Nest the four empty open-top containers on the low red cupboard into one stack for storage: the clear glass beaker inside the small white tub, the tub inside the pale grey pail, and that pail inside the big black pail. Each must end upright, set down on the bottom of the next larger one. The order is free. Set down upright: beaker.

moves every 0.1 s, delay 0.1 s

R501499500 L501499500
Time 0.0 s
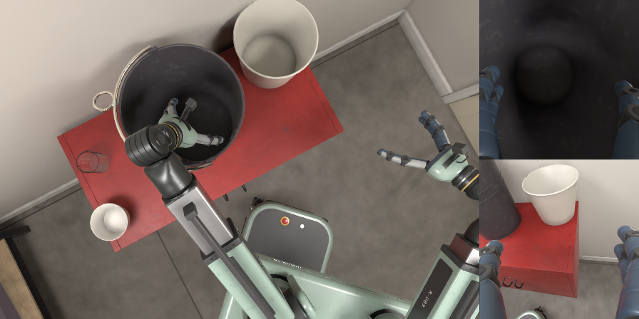C587 R602694277441548565578511562126t500425646i512574647m488574647e631672215 L471696284524591533581500442126t500575645i512426647m488426647e469651245

R502500500500501497500 L500491499
R503502500499502492500 L498478497
R508505500497501488500 L491464492501498499500
R515507501495498485500 L483454485503496499500t500499500i500501500m500501500
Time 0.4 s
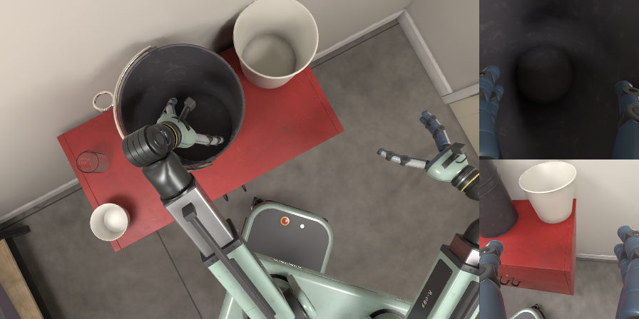C587 R603694278445551566579507561126t500425646i512574647m488574647e630671215 L471692284524591533581499442126t500575645i512426647m488426647e469648245

R519508501494494486500 L471455476505493497500t500496501i500504501m500504501
R520507501493491490500 L458462466508490497500t500485505i500512504m500512504
R515505501494491494500 L448474458509488495500t500496500i500503500m500503500
L442485453509486495500t500490502i500507502m500507502
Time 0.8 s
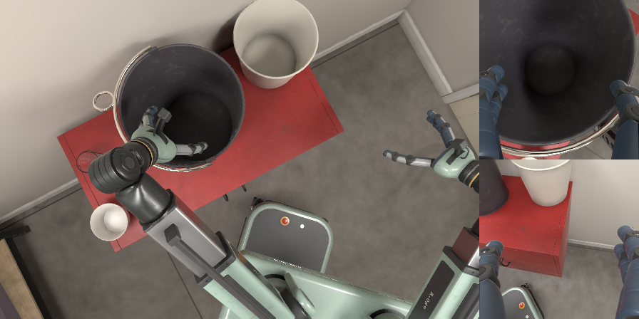C587 R609697278449563558575500566126t500425646i512574647m488574647e632667219 L460678275523588541586501449117t500567648i512432649m488432649e462638237

R504500500 L439497453508485494500t500503497i500499498m500499498
L438507454508485495500t500501498i500500498m500500498
L438519458508484496500t500501498i500500498m500500498
L440529463508483497500t500497499i500502499m500502499
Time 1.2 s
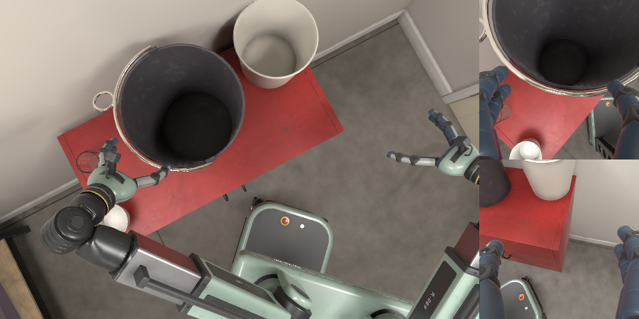C587 R610698278448565555572500569126t500425646i512574647m488574647e635666222 L440677259521582554594499465115t500566646i512434647m488434647e447639217

L442540471507481498500t500496500i500504500m500504500
L445548477507480499500t500496500i500504500m500504500
L449554484506480500500i500504500m500504500
L452559488506480500500t500497500i500504500m500504500
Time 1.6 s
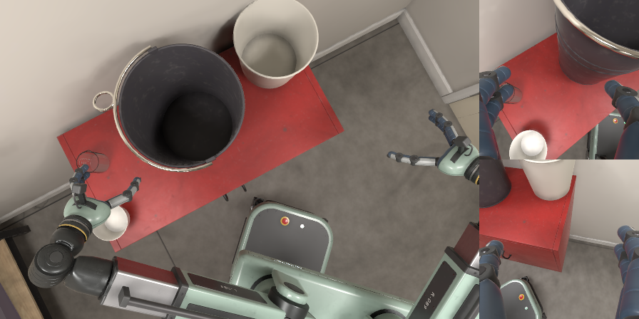C587 R610698278448565555573500569126t500425646i512574647m488574647e635666222 L419691249510576565599499486107t500562646i512438647m488438647e436652202

L454561493505480501500i500504500m500504500
L456563496505480501500t500498500i500504500m500504500
L457564499504480502500t500503500i500504500m500504500
L458565501504481502500t500496501i500504501m500504501
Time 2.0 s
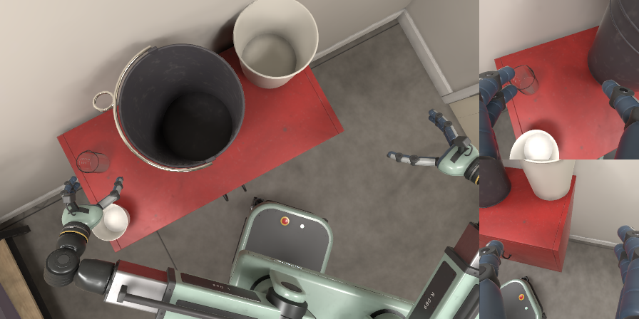C587 R610698278448565555573500569126t500425646i512574647m488574647e635666222 L403712246494571570600499509099t500559646i512443647m488443647e430671195

L461564503503482502500t500482501i500514501m500514501
L463561505502484501500t500495500i500501500m500501500
L470553509501487501500t500497500i500503500m500503500
L477542512501490501500t500506498i500495499m500495499
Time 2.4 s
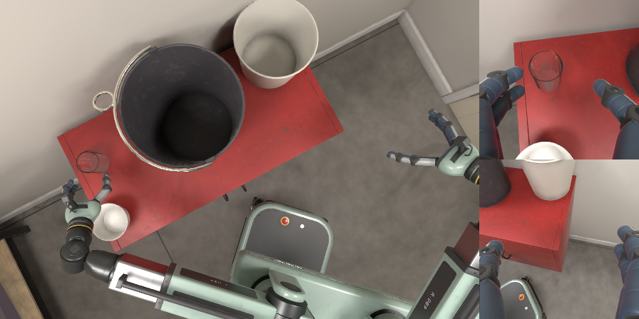C587 R610698278448565555573500569126t500425646i512574647m488574647e635666222 L389733246479568570596499529083t500551647i512450648m488450648e426691195

L486528512
hold
L498504504t500501500
L501500501i500499500m500499500
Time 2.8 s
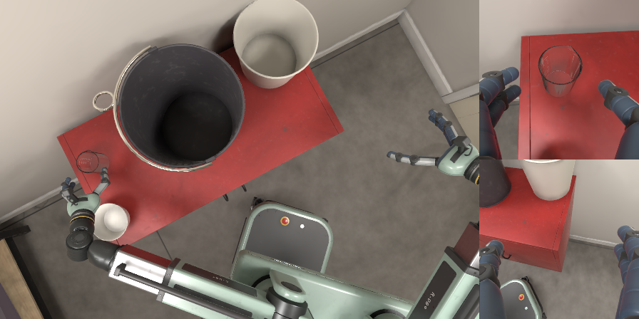C587 R610698278448565555573500569126t500425646i512574647m488574647e635666222 L383743249474567569594500535091t500555645i512447647m488447647e423701198

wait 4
L501498501
hold
hold
L501498500
hold
hold
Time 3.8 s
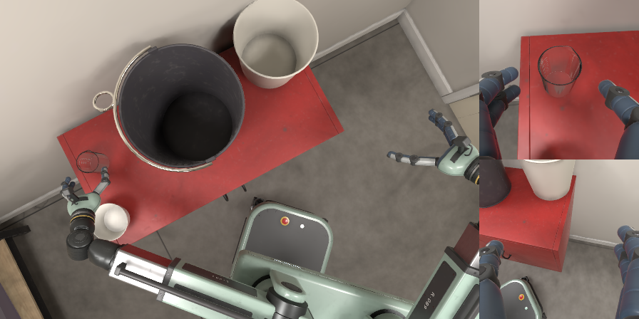C587 R610698278448565555573500569126t500425646i512574647m488574647e635666222 L384743249474567569594500535092t500555646i512446647m488446647e423701199

L499507508
L497516516
L494524525
L492526528t500494500i500504500m500504500
L493524526
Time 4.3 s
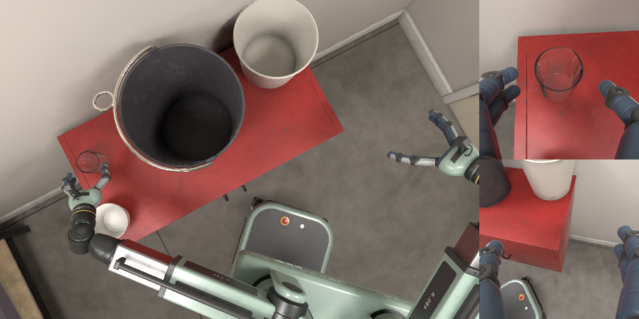C587 R610698278448565555573500569126t500425646i512574647m488574647e635666222 L382747253474567569594500535092t500555646i512446647m488446647e422704202

L494519521i500504500m500504500
L497511512i500505500m500505500
hold
Lt500499500i500505500m500505500
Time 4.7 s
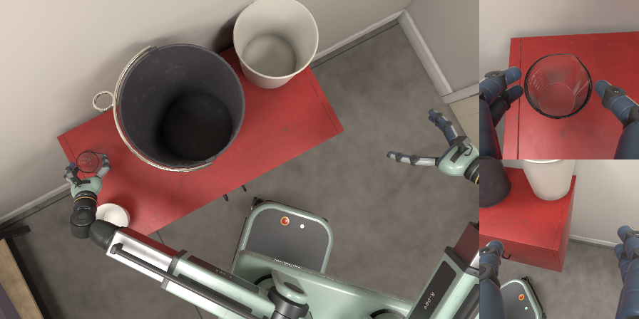C587 R610698278448565555573500569126t500425646i512574647m488574647e635666222 L380755261474567569594500535082t500550646i512450647m488450647e418710209

L501499500t500498500i500505500m500505500
Lt500497500i500505500m500505500
Lt500497500i500505500m500505500
Lt500497500i500505500m500505500
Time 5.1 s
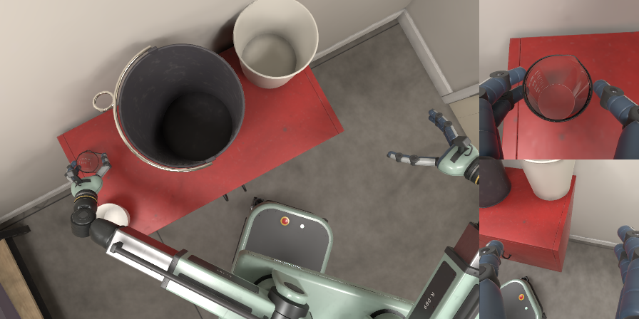C587 R610698278448565555573500569126t500425646i512574647m488574647e635666222 L380755261474567569594500535075t500548646i512456647m488456647e419711209

Lt500497500i500505500m500505500
Lt500496500i500505500m500505500
Lt500495500i500505500m500501500
Lt500501500i500505500
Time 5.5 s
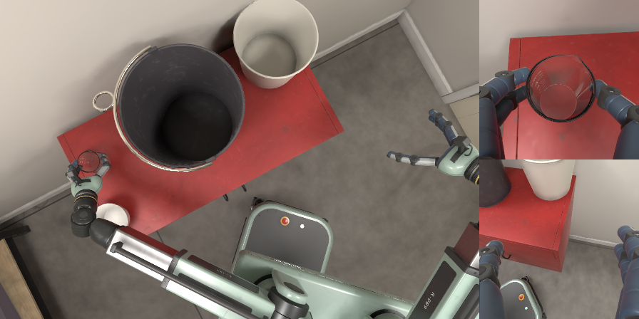C587 R610698278448565555573500569126t500425646i512574647m488574647e635666222 L380755261474567569594500535067t500545646i512462647m488460647e419711209

Lt500498500i500502500m500502500
Lt500493499i500504499m500506499
Lt500487499i500507499m500509499
Li500508499
Lt500487499i500509499m500510499
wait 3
L501489499
L501479497
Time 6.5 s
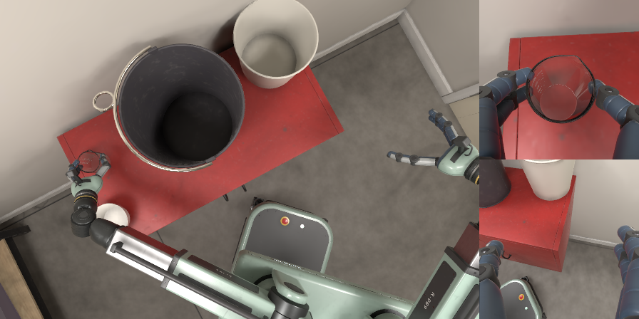C587 R610698278448565555573500569126t500425646i512574647m488574647e635666222 L380755261474567569594500535064t500543645i512463647m488461647e419711209

L503467490499499500500
L506460482499498499500
L511456470498497499500t500489499i500508499m500513499
L515456458498496499500m500513498
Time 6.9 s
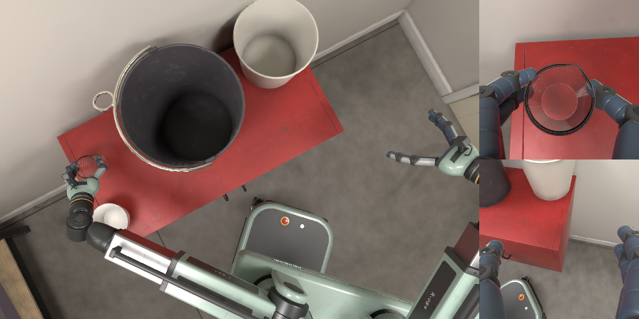C587 R610698278448565555573500569126t500425646i512574647m488574647e635666222 L380746259473568568593500536058t500540645i512468646m488462647e420703207

L517460448498495500500i500507499
L519466442498494500500
L520476439499494500500
L520485437500494499500
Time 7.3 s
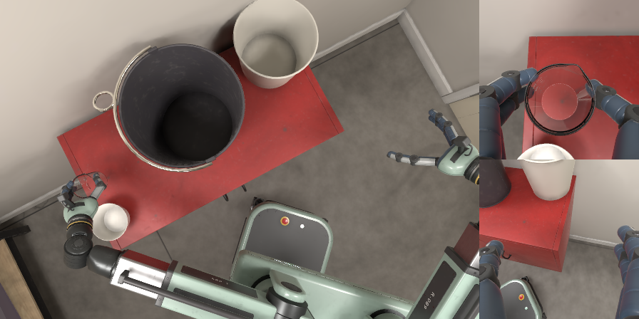C587 R610698278448565555573500569126t500425646i512574647m488574647e635666222 L386733243470570565591500541057t500540645i512468646m488463647e428691195

L519495440500495499500
L517502445500496500500
L514508457499497500500
L511511467499497500500
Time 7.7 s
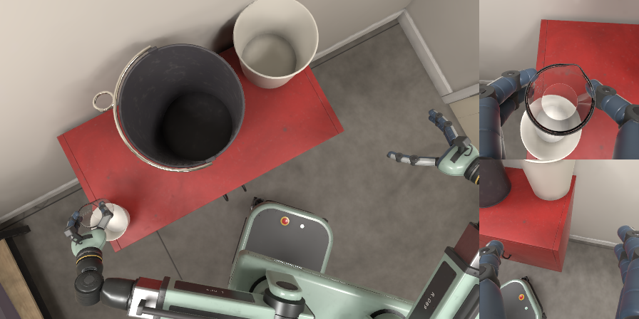C587 R610698278448565555573500569126t500425646i512574647m488574647e635666222 L393729222466570563588500547057t500540645i512468646m488463647e438689179

L507508481
L503503491500499500500
hold
hold
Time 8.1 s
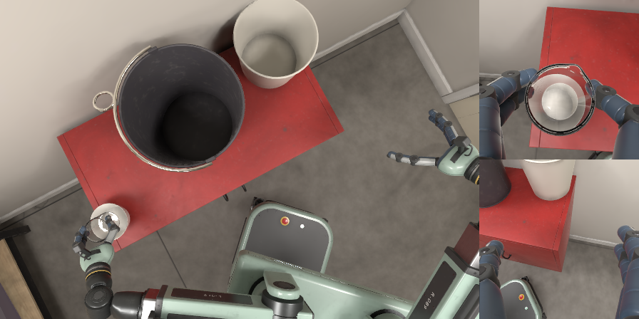C587 R610698278448565555573500569126t500425646i512574647m488574647e635666222 L396733213465570562587500549057t500540645i512468646m488463647e442691172

L501499501
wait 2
L499506501499500499500
L497514503497500498500
L496523504496500498500
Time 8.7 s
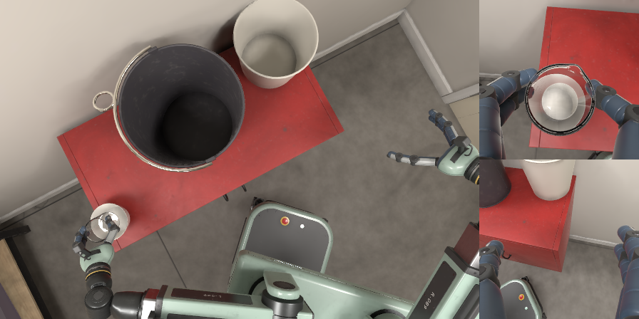C587 R610698278448565555573500569126t500425646i512574647m488574647e635666222 L396733213465570562587500549057t500540645i512468646m488463647e442692173

L496528505495500498500
L497531504496500498500
L499530502
L500526501
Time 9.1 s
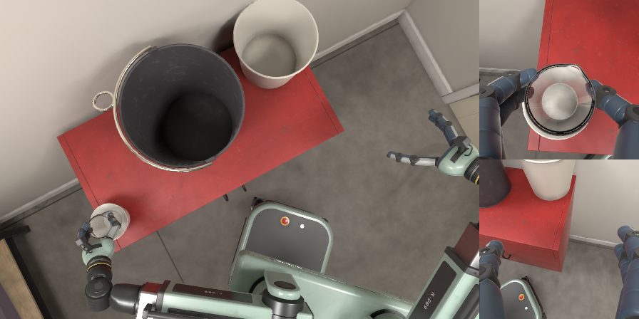C587 R610698278448565555573500569126t500425646i512574647m488574647e635666222 L394742215467574559587500549057t500540645i512468646m488463647e439697175

L501521500499500500500
L501515500
L501511500
L501506500
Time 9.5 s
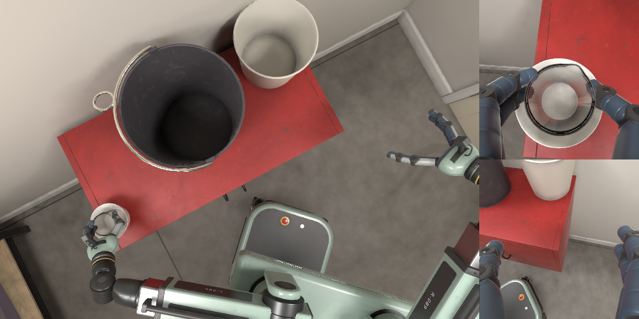C587 R610698278448565555573500569126t500425646i512574647m488574647e635666222 L394751215467575558587500549057t500540645i512468646m488463647e439703176

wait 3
Lt500491499i500505499m500509499
Lt500497500i500502500m500503500
Lt500501500i500499500m500499500
Lt500503500i500497500m500497500
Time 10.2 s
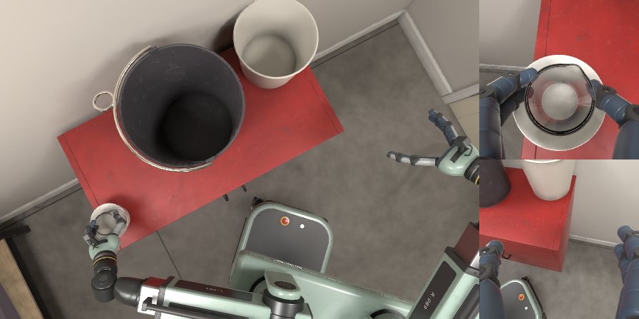C587 R610698278448565555573500569126t500425646i512574647m488574647e635666222 L394753215467575558587500549058t500540645i512468646m488462647e439705176

Lt500505500i500495500m500495500
Lt500511500i500484500m500489500
Lt500509500i500486500m500492500
Lt500503500i500490500
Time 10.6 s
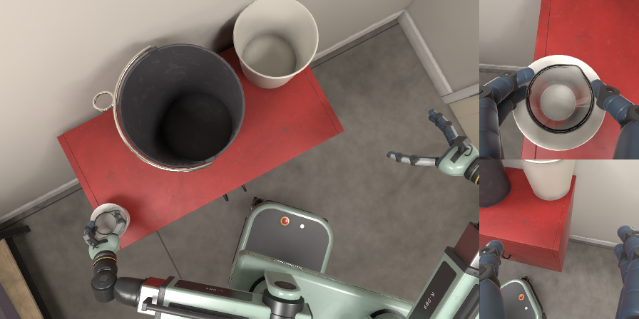C587 R610698278448565555573500569126t500425646i512574647m488574647e635666222 L394753215467575558587500549070t500546646i512462647m488457647e439704176

hold
hold
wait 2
L502486498
L503472496500499500500t500505500i500494500m500495500
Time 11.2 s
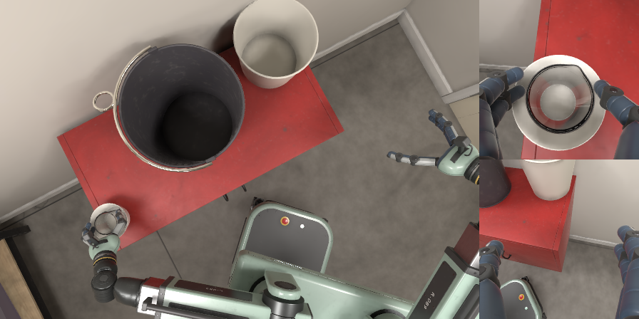C587 R610698278448565555573500569126t500425646i512574647m488574647e635666222 L394753215467575558587500549080t500549646i512452647m488452647e439704176

L506460492499498499500t500510500i500490500m500490500
L509459489497496498500t500505500i500495500m500495500
L512469487493494495500t500514500i500487500m500487500
L514482485489493493500t500519500i500485501m500485501
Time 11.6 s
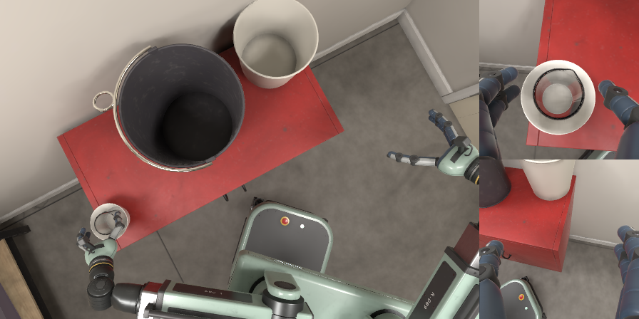C587 R610698278448565555573500569126t500425646i512574647m488574647e635666222 L396742213467576556586500551094t500556646i512445647m488445647e441696175

L514495485487492491500m500486500
L513503486486491491500i500490499m500490499
L508512492488493493500
L503519499491495495500
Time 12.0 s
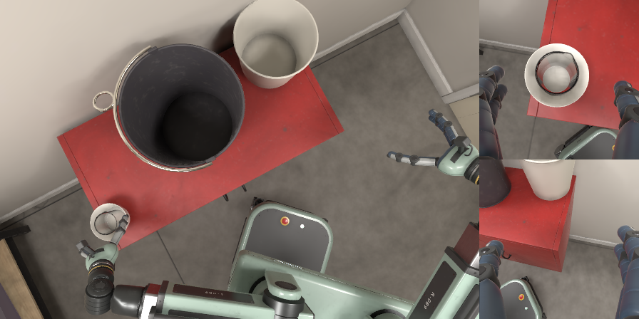C587 R610698278448565555573500569126t500425646i512574647m488574647e635666222 L400739207470586542581499559126t500575646i512429647m488429647e443689177

L501517503
hold
hold
hold
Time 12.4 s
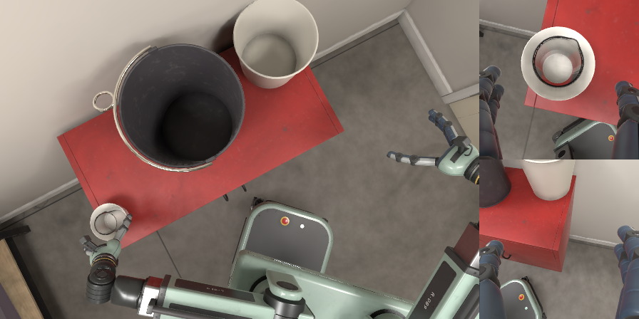C587 R610698278448565555573500569126t500425646i512574647m488574647e635666222 L401744207473590534578500562126t500575646i512427647m488427647e442691180

L497510505
L494522509
L490535514
L489539515
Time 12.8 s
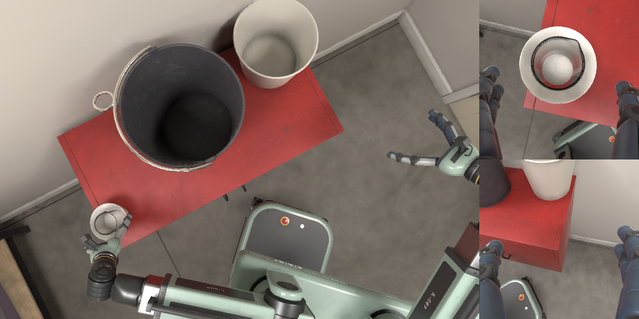C587 R610698278448565555573500569126t500425646i512574647m488574647e635666222 L400747208473590534578500562126t500575646i512427647m488427647e441693181

L490536514
L492528511
L496516507
L499507504
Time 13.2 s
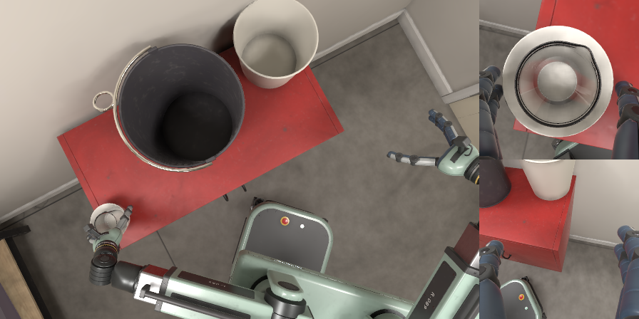C587 R610698278448565555573500569126t500425646i512574647m488574647e635666222 L396760213473590534578500562126t500575646i512427647m488427647e437703185

hold
Lt500495500i500505500m500505500
hold
Li500505500m500505500
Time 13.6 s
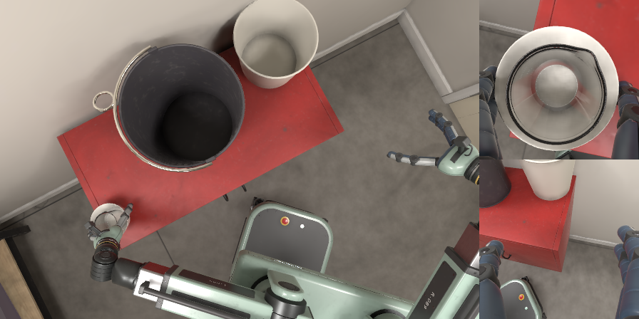C587 R610698278448565555573500569126t500425646i512574647m488574647e635666222 L396762214473590534578500562126t500574646i512428647m488428647e437705186

Lt500497500i500504500m500504500
Lt500497500i500505500m500504500
Lt500497500i500505500m500504500
Lt500497500i500505500m500504500
Lt500502500i500499500m500504500
Lm500504500
Lt500496501i500504501m500501500
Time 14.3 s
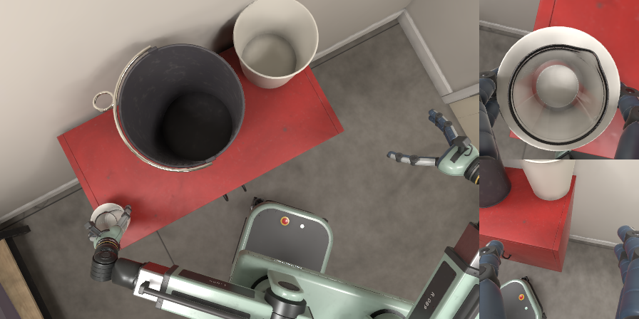C587 R610698278448565555573500569126t500425646i512574647m488574647e635666222 L396762213473590534578500562116t500570646i512435647m488439647e437705186

Lt500486502i500510501m500504501
Lt500480503i500515502m500509502
Lt500482503i500515502m500513502
Lt500484502i500517502m500515502
L501497500
L501489501
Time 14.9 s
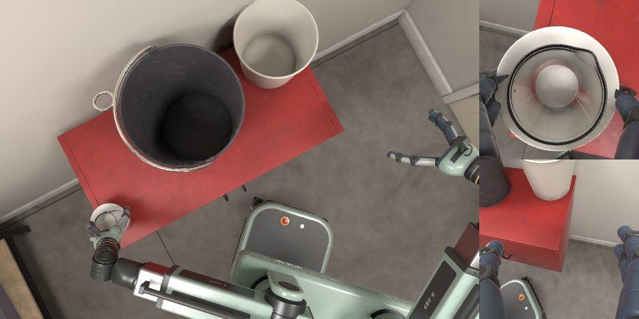C587 R610698278448565555573500569126t500425646i512574647m488574647e635666222 L396762213473590534578500562107t500563646i512437646m488439647e437705186

L503479502i500517502
L506466504500501500500
L510456506
L514446509500502500500
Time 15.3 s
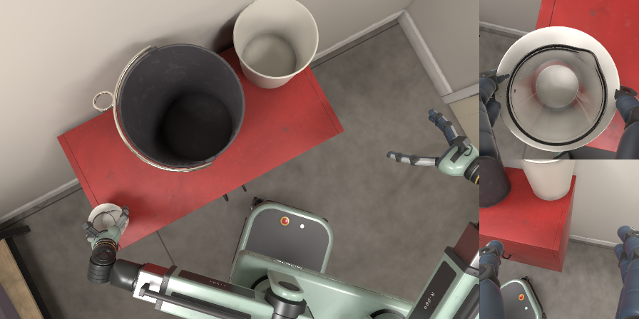C587 R610698278448565555573500569126t500425646i512574647m488574647e635666222 L397755214473590535579500562107t500563646i512438646m488439647e437700186

L518439511500503500500
L521436513500504500500
L522435515500504500500
L523435516500504500500
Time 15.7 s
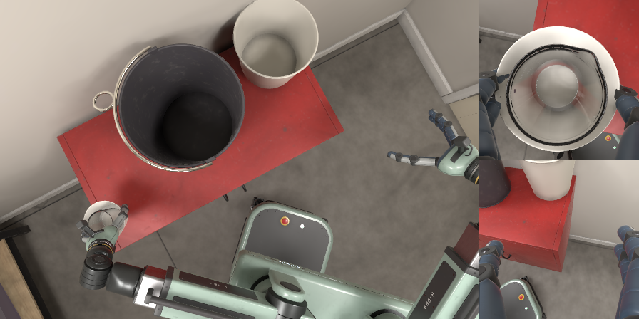C587 R610698278448565555573500569126t500425646i512574647m488574647e635666222 L403734218474590535581500559107t500563646i512438646m488439647e442685189

L524435517
L524435518500503500500
L525436519500504500500
L526437520500505500500
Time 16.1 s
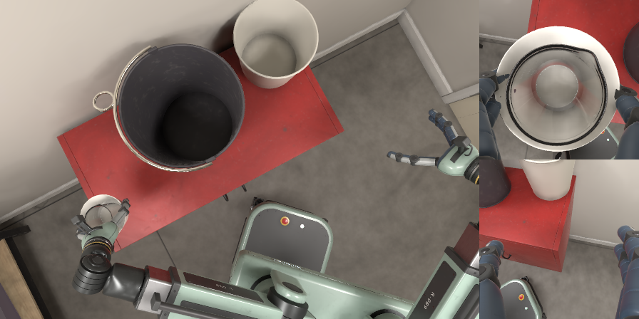C587 R610698278448565555573500569126t500425646i512574647m488574647e635666222 L410712224475590536583501556107t500563646i512438646m488439647e447668193

L528438520500504499500
L529439522501504499500
L530440524501504499500
L532442526500505500500
